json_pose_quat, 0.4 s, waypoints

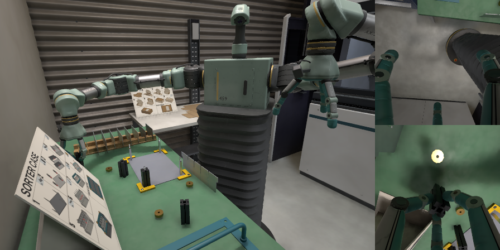R 491 -554 84, 0 0 -100, -83 56 0, 21, tips 0 -16 145, 18 8 146, -18 9 146. L 363 270 320, 0 0 -100, 0 -100 0, 142, tips 0 82 147, 71 -41 147, -71 -41 147. Base. Camera 981 210 472, -85 -42 -32, -44 90 -3
{"right": {"position": [0.491, -0.554, 0.084], "rotation": [0.000, -0.470, 0.882, -0.001], "gripper": 0.021, "thumb": [0.000, -0.016, 0.145], "index": [0.018, 0.008, 0.146], "middle": [-0.018, 0.009, 0.146]}, "left": {"position": [0.363, 0.270, 0.320], "rotation": [0.000, -1.000, -0.001, 0.002], "gripper": 0.142, "thumb": [0.000, 0.082, 0.147], "index": [0.071, -0.041, 0.147], "middle": [-0.071, -0.041, 0.147]}, "base": [0.000, 0.000, 0.000]}

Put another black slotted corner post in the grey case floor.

{"right": {"position": [0.411, -0.504, 0.134], "rotation": [0.000, -0.470, 0.882, 0.000], "gripper": 0.007, "thumb": [0.000, -0.007, 0.141], "index": [-0.002, 0.003, 0.136], "middle": [0.001, 0.005, 0.137]}, "left": {"rotation": [0.000, -1.000, -0.001, 0.001]}, "base": [0.000, 0.001, 0.001]}
